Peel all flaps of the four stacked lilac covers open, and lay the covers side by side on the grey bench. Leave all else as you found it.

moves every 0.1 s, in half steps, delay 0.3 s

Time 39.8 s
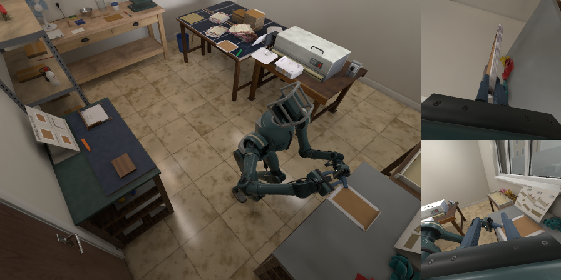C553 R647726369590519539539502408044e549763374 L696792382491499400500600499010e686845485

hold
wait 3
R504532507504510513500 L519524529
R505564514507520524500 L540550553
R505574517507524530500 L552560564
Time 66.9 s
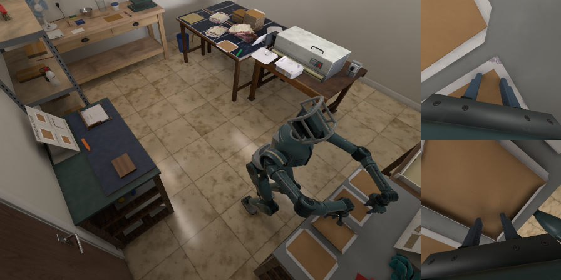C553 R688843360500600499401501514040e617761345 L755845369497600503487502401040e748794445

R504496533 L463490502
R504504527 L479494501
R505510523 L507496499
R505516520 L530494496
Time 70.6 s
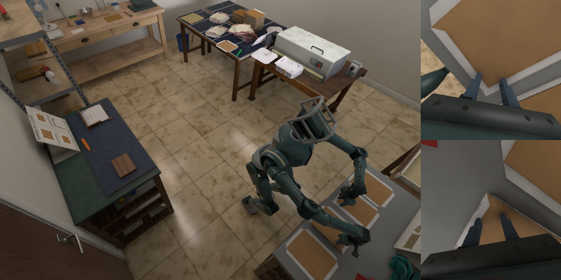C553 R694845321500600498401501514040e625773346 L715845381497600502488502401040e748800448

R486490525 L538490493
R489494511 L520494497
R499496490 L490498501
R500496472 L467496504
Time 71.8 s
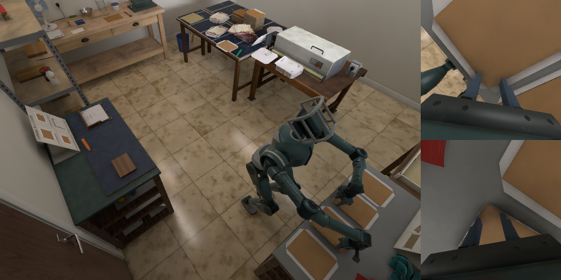C553 R692843314500600499401500514040e626774347 L709843382497600502488502401040e746800446

R500516494 L496516499
R500514497 L497516500
hold
hold
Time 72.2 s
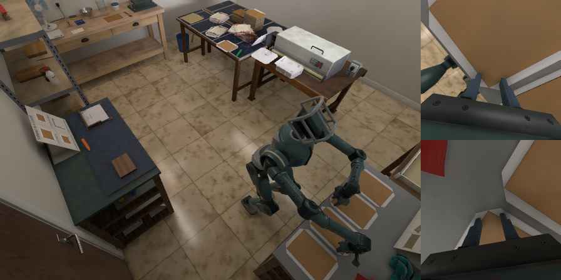C553 R691845311500600499401501514040e627776347 L706845382498600502488502401040e746801445

R499474496492490497500 L504470499492508491500
R496434499482482493500 L513424499482516481500e520436503
R483406517476480490500 L530394510478520477500e532410519
R473412541476480493500e417416492 L543396527478520477500e538420541
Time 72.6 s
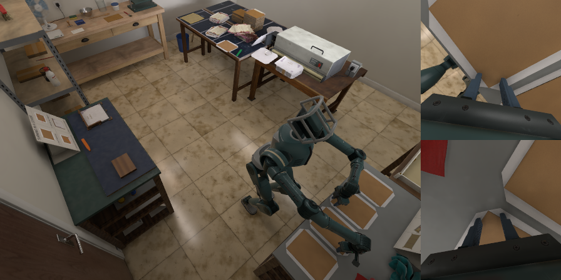C553 R691845311501600498401501513040e627776347 L706845382499600502488502401040e745801445

R467428552479480493500e418426499 L555404536479520476500e539420560
R464436558479478493500 L557406542479518476500e535428567
R461438560477478491500e422448509 L555406545479518476500e532444575
R465438562477480491500 L556404543479520476500
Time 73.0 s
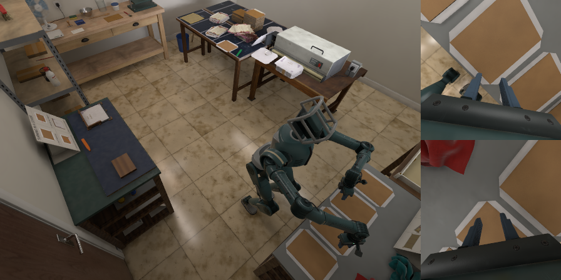C553 R687828316509598482400508497040e613761344 L713823386515598484472489405040e751786450

R467440563479480493500 L553406537479520476500
R468434562477478494500 L548406532480518477500
R467436560477478494500 L532432524485512481500
R465438559479480493500 L520458517490508487500
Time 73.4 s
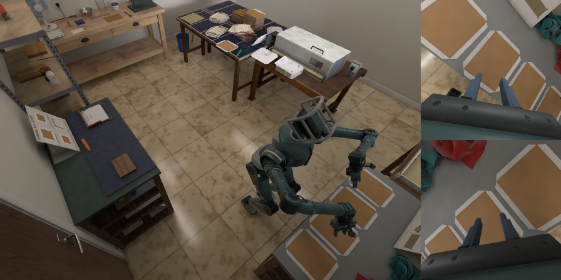C553 R678812330521592466404513477040e592747346 L726800396531588463454480414040e759771471

R463438556479480493500 L510480507
R463438553480480494500 L504494501499502499500
R470452541484486496500e457484522
R483468528490492498500 L500500500
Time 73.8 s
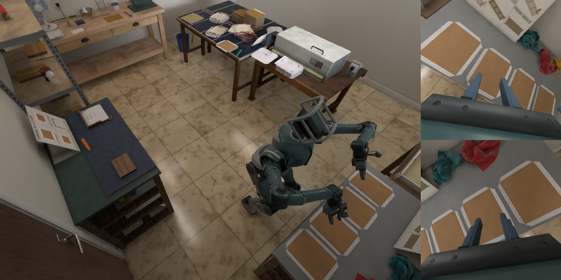C553 R670799343533583455410514459040e579742350 L731789400536581454446479419040e760769479

R493482515496496499500
R497492508
hold
hold
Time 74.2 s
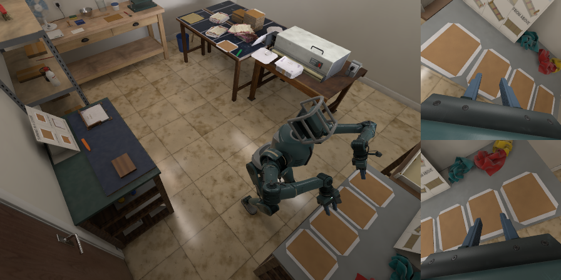C553 R665791349539578451413512452040e572740354 L731788400536581454445478419040e760769480

hold
hold
hold
hold
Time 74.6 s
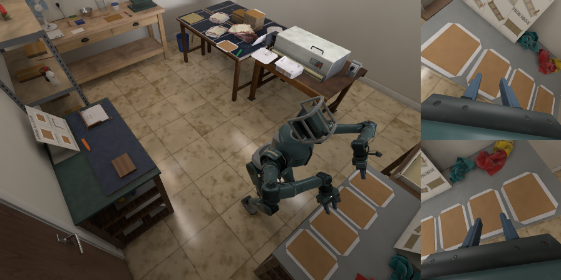C553 R665790350539578451414513451040e572740354 L731788400536581454445478419040e760769480

hold
hold
hold
hold
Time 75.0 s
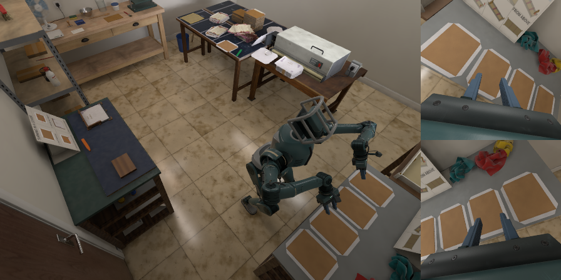C553 R665790350539578451413513451040e572740354 L731788400536581454445478419040e760769480

hold
hold
hold
hold
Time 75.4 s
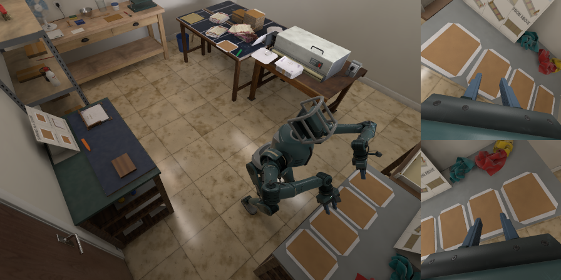C553 R665791350539578451413513451040e572740354 L731788400536581454445478419040e760769480

done
